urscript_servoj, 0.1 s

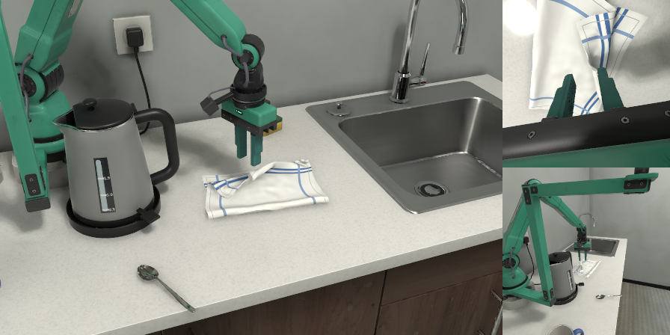R joints 30 25 109 46 126, 378 -219 81, 0 0 -100, -40 92 0, 31. Camera 62 -1109 653, 29 79 -54, 94 -34 0
servoj([0.5256, 0.4380, 1.8979, 0.8022, 2.2042])
rq_move(184)

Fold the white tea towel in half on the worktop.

servoj([0.5820, 0.4086, 1.9887, 0.7410, 2.5317])
